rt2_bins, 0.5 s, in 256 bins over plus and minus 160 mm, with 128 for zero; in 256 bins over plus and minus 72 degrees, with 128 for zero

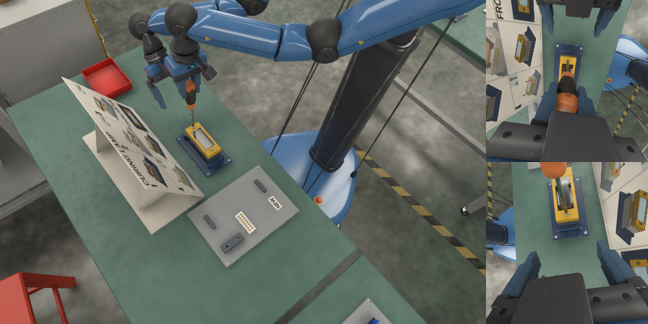R 512 -294 952, 0 57 -82, 100 0 -1, 92. L 519 -201 1078, 2 0 -100, -99 12 -2, 31. Base. Camera 844 347 1824, -35 -34 -88, -76 65 5

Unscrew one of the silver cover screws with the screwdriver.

0 128 128 128 128 128 128 6 128 128 124 128 128 128 254 128 128 128
